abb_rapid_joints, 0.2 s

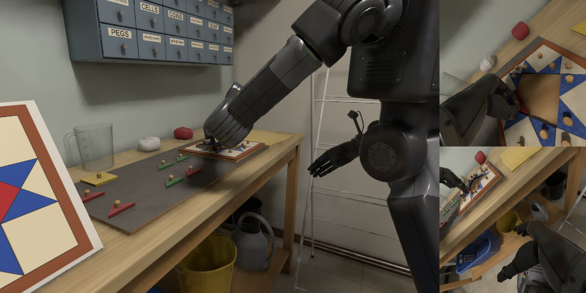R joints -16 26 -28 118 43 -45 57, 255 -8 -9, -21 87 -45, 91 0 -42, 96, tips 15 -12 123, 21 106 124, 4 106 125, -13 107 122, -28 104 102. L joints 33 33 -38 95 12 -86 64, 526 276 46, 0 0 -100, -85 -53 0, 1, tips 15 -35 124, 16 -58 126, 7 -44 68, -10 -41 61, -21 -40 56. Torso joints 396. Base. Camera -390 665 305, 88 -39 -26, -41 -91 -1
T_ROB_R: MoveAbsJ [-15.9,25.6,-28.1,117.7,42.7,-45.5,57.2], vmax, fine, tool0;
T_ROB_R: g_MoveTo 96.0;
T_ROB_R: Set_thumb [14.9,-12.0,123.1];
T_ROB_R: Set_index [21.1,105.7,124.2];
T_ROB_R: Set_middle [3.9,106.2,125.3];
T_ROB_R: Set_ring [-12.6,106.7,121.6];
T_ROB_R: Set_little [-28.2,104.4,102.2];
T_ROB_L: MoveAbsJ [33.1,33.3,-38.0,95.0,11.7,-86.1,64.4], vmax, fine, tool0;
T_ROB_L: g_MoveTo 1.0;
T_ROB_L: Set_thumb [15.1,-34.7,124.4];
T_ROB_L: Set_index [16.1,-57.5,126.0];
T_ROB_L: Set_middle [6.6,-43.9,68.2];
T_ROB_L: Set_ring [-10.2,-40.9,61.0];
T_ROB_L: Set_little [-21.3,-40.0,55.6];
Set_torso [396.2];
Set_base [0.0,0.0,0.0];

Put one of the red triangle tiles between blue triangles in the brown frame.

T_ROB_L: MoveAbsJ [32.6,33.7,-37.9,95.2,11.8,-85.8,64.5], vmax, fine, tool0;
T_ROB_L: g_MoveTo 0.0;
T_ROB_L: Set_thumb [16.0,-39.1,122.6];
T_ROB_L: Set_index [16.7,-53.1,124.0];
T_ROB_L: Set_middle [6.6,-43.8,68.9];
T_ROB_L: Set_ring [-10.4,-41.1,60.6];
T_ROB_L: Set_little [-20.8,-40.0,55.6];
Set_base [0.0,-0.1,0.0];
